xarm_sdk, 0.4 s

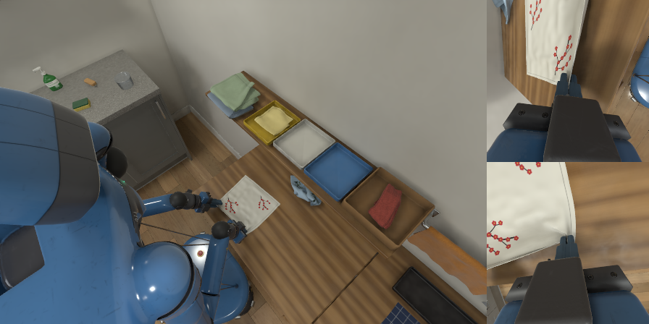R 333 -76 21, 39 1 -92, 1 -100 0, 2. L 326 112 27, 65 -26 -71, -74 -1 -67, 6. Base. Camera 205 -392 1138, 28 47 -84, 78 -62 -9
right.set_servo_cartesian([332.9, -76.1, 20.6, -179.9, -22.8, 0.5])
right.set_gripper_position(18)
left.set_servo_cartesian([325.7, 112.1, 27.2, -136.7, -11.3, -99.7])
left.set_gripper_position(54)
base.move(0.0, 0.0, 0.0)

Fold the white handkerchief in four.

right.set_servo_cartesian([332.3, -81.2, 18.3, -180.2, -22.6, 0.7])
right.set_gripper_position(162)
left.set_servo_cartesian([322.9, 112.5, 27.4, -136.8, -11.4, -99.7])
left.set_gripper_position(190)
base.move(0.0, -0.1, 0.0)
